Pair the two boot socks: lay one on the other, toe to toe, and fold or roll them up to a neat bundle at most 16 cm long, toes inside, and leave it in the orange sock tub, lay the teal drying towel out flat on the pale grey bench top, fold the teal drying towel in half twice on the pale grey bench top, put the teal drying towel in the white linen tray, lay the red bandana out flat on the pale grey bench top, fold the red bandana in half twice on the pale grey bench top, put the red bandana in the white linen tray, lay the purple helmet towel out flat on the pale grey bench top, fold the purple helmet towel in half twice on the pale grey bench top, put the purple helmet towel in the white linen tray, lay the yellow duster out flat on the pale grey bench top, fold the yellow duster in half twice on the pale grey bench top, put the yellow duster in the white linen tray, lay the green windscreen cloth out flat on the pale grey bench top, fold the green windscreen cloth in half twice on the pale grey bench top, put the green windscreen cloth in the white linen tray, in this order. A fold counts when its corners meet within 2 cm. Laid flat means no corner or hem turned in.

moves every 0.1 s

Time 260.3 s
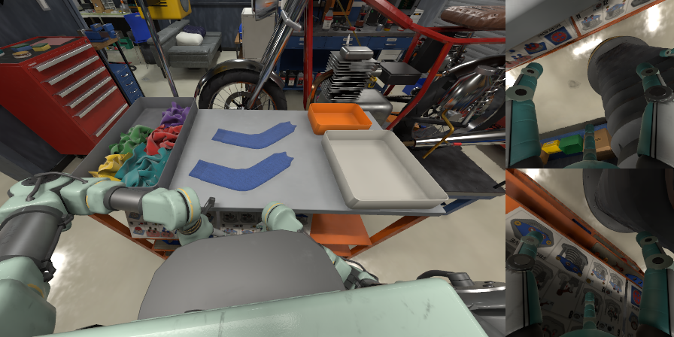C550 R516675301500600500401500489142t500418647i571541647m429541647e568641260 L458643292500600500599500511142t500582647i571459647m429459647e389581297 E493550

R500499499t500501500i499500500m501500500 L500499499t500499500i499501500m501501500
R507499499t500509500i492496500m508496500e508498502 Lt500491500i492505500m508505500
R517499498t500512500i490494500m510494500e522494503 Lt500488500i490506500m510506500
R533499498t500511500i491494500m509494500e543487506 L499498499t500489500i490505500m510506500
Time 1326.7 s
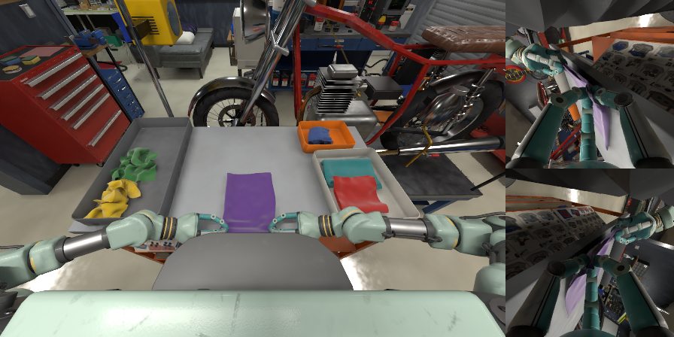C552 R516643297413548510459418540000t500491648i507506648m497506647e628586271 L473643297586549512459582460000t500509648i505495648m497493648e364594255 E500552

R500482506481501504500e498482517 L500481506482500495500
R500481507481503505500e500495505 L501480508481498494500
R499479509479504507500e500502497 L501478511480496493500
R499478511479505508500e500505496 L501478513479495492500
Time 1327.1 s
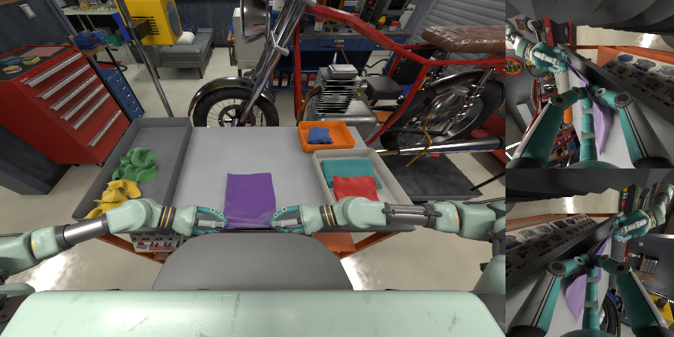C552 R516637299411545503464426557000t500491648i507506648m498506647e628582275 L473637300589545503465574442000t500509648i505495648m497493648e364591259 E500552

R500478513478505508500 L500478514479495492500
R500479515479505508500 L500480515479495492500
R500481516478505508500 L500481516480494492500
R500482517479506508500 L500483517480494492500
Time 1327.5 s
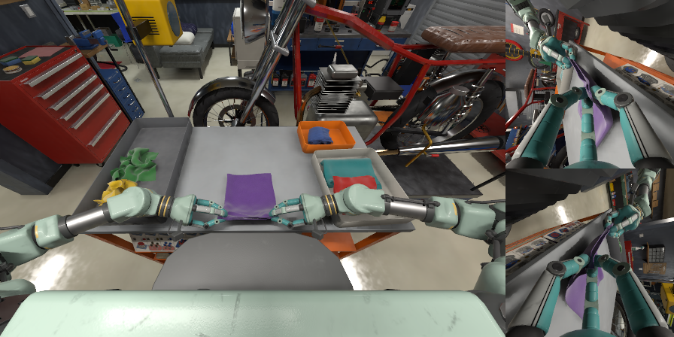C552 R516630304407537498474440576000t500491648i507506648m498506647e628583274 L473630305593537499475560424000t500509648i505495648m497493648e365591262 E500552

R500485518479507507500 L500485517480493493500
R501486519480509506500 L500487518480492494500
R500487520480509505500e496506502 L500488519480491495500
R501487521480510505500e496508501 L500488521480490495500
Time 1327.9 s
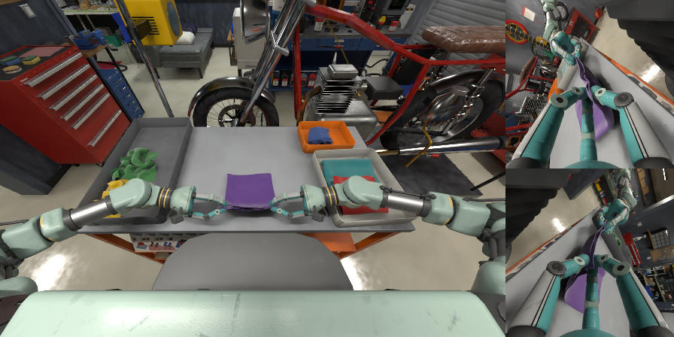C552 R516626310405530498485458589000t500491648i507506648m498506646e627584275 L473626311595530499486543411000t500509648i505495648m497493648e366591265 E500552

R500488522480510505500e495510501 L500488522480490495500
R500490523480511504500e495510501 L500489522480489495500
R500491523480510504500e494510502 L500490522480490495500
R500493523480510504500e494510502 L500492522480490495500
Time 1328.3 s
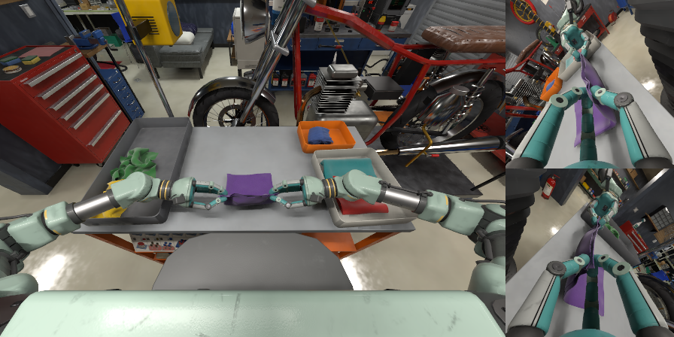C552 R516623317403525502496476597000t500491648i507506648m498506646e626587275 L473623317596526503497525403000t500509648i505495648m497493648e367591268 E500552

R501494522480510505500e493510502 L500494523480490495500
R500496522480511504500e493510503 L500495523480489496500e507507507
R500497522480512503500e494508503 L500497523480488497500e507509505
R500499522481513501500e495505505 L500500522481487498500e506507505
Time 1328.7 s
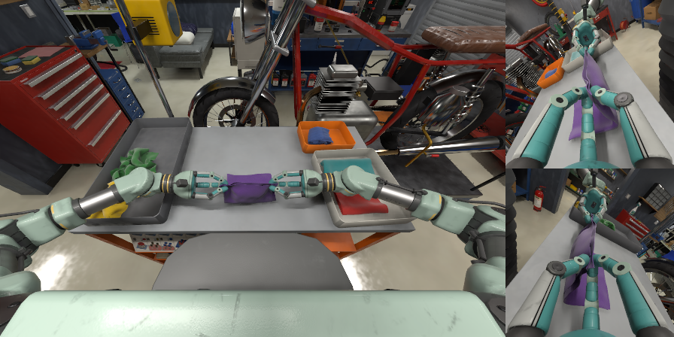C552 R516621326403522509510502600000t500491648i508506648m499506646e624590276 L473621326597523510510499401000t500509648i505495648m497493648e369592270 E500552

R501500522481513500500e496502506 L500502521481487500500e504501508
R501502522482513499500e496500507 L500503521482487501500e503495511
R501504522481514498500e496497510 L501504521481486501500e502491514
R500506521481514498500e496493513 L501505521482486501500
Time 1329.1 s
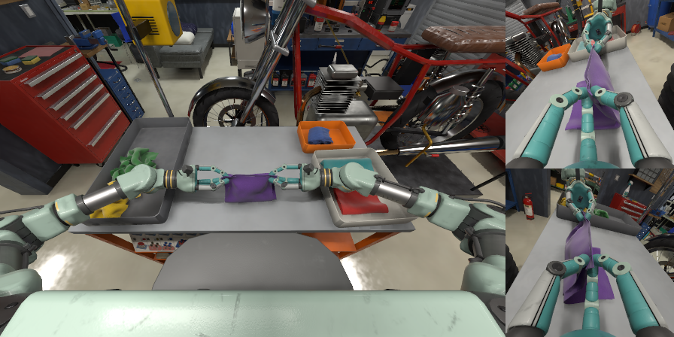C552 R516622334405525518524522594001t500491648i508505648m499506646e623590277 L473623333595526519525478406000t500509648i505495648m497493648e369592272 E500552

R500507520481514498500e496488516 L501506520481486501500
R500508519482514499500e495485519 L501507520482487502500
R500509519482513498500e494481521 L502508519481487502500
R499510518482513497500 L502510518482487503500
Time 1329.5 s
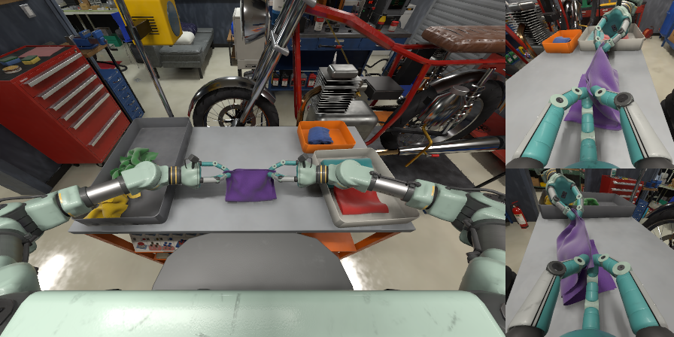C552 R516625341409532526538541583001t500491648i508505648m499506646e622586283 L473625340591532527539460417000t500509648i505495648m497493648e370587278 E500552

R499511517482513496500 L502512517482487504500
R499513516482513495500 L501514516482487505500
R500516515482513494500 L501517515481487506500
R501519515481513493500 L501519514481487506500
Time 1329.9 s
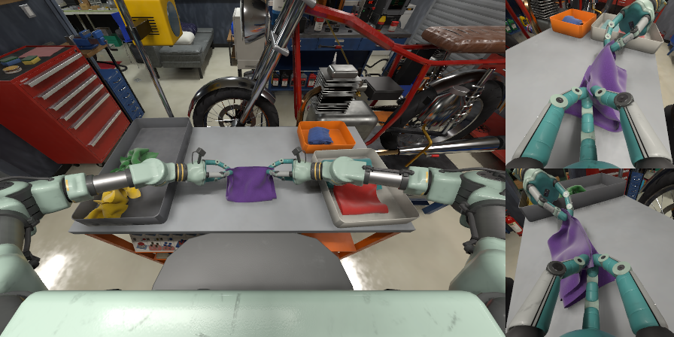C552 R515630346415542532551555566001t500491648i508505648m499506646e619577291 L474631346585542532552446434000t500509648i505495648m497493648e372579287 E500552

R501519513483512493500 L500519512483488506500
R501517510486510494500 L500517510486490505500
R501512507491507496500 L499512507491493504500
R501506503495504497500 L500506503495496503500
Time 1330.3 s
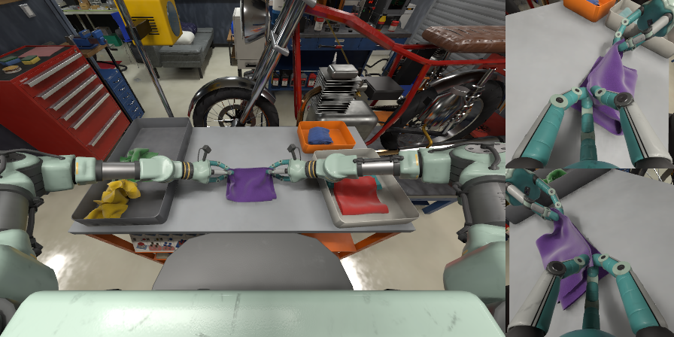C552 R516636350422552533562561550001t500491648i508505649m500506646e613567300 L474637350578552533562439450000t500509648i505495648m497493647e378569297 E500552

hold
hold
hold
hold
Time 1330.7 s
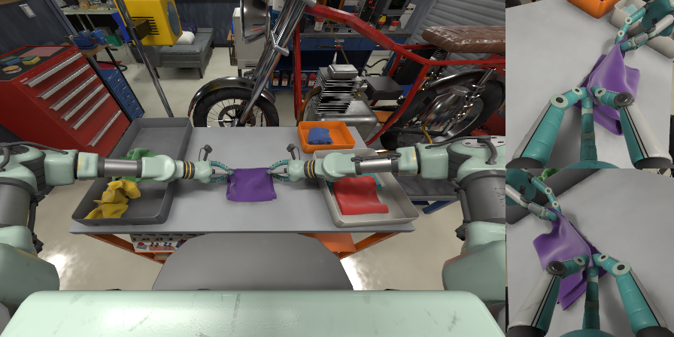C552 R516637351423554533563561548001t500491648i508505649m500506646e612565302 L474638350577554533563439452000t500509648i505495648m497493648e379566299 E500552

L500499499
hold
R500500500499500500500 L500500500499499501500
R500502501497501499500 L500502501497499501500
R500505503495502498500 L500504503495498502500
R500507504494503497500 L500507504493497503500
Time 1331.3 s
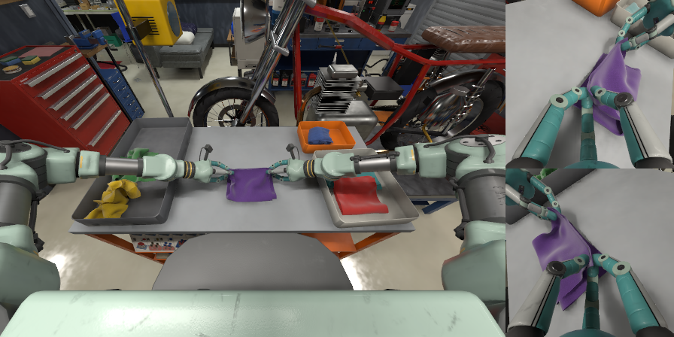C552 R516638352424556532564562546001t500491648i508505649m500506646e611565303 L474639351576556533564438454000t500509648i505495648m497493648e380566300 E500552

R500509505493503496500 L499509505493496503500
R500510504492503496500 L499510505492496504500
R501510504493503496500 L499510504493497504500
R501510503493503496500 L499509505494498504500
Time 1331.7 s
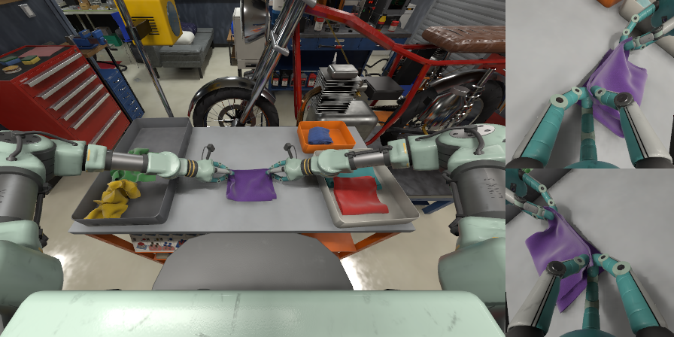C552 R516641353426561530568563539001t500491648i508505649m500506646e606562307 L473642352573560531568437461000t500509648i505495648m497493648e384562304 E500552

R502509502495502497500 L499507503495498503500
R501506501496502498500 L500506502496498502500
R501504500 L500503501
R501501500499501499500
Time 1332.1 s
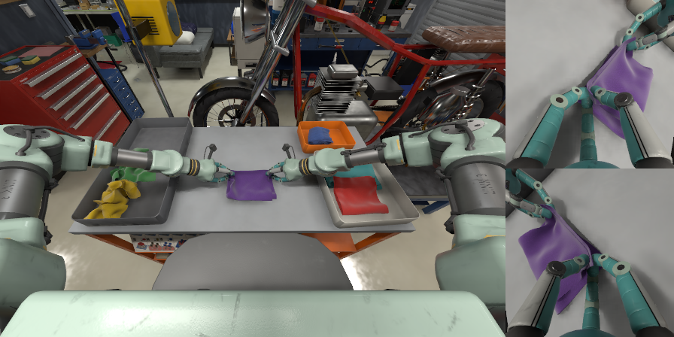C552 R516645354429564528570563534001t500491648i508505649m500506646e604561309 L473645354571564529570437466000t500509648i505495648m497493647e387562306 E500552

L499499499500500501500
hold
hold
hold
